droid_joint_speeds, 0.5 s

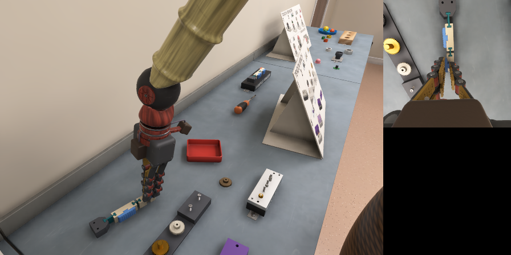R joints 7 29 31 86 7 26 -67, 655 -64 52, 13 4 -99, 80 -59 9, 10. Torso joints 299. Camera 456 343 537, 19 -81 -56, -97 -24 2

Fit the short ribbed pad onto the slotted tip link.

[0.00, 0.03, 0.01, -0.02, 0.00, -0.02, -0.01, 1.00, 0.000]
